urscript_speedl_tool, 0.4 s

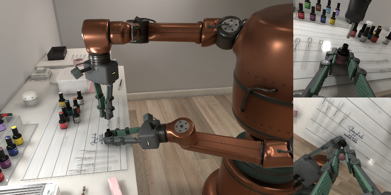R -140 401 637, 1 100 -1, -85 1 53, 16. L -131 506 635, -95 24 21, 21 0 98, 28. Camera 532, 0 48 88, 100 0 0

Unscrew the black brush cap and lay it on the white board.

speedl(in_tool([0.000, 0.000, 0.000, 0.00, 0.00, 0.00]), a=5) # right
rq_move(255) # right
speedl(in_tool([0.000, 0.000, 0.000, 0.00, 0.00, 0.00]), a=5) # left
rq_move(255) # left
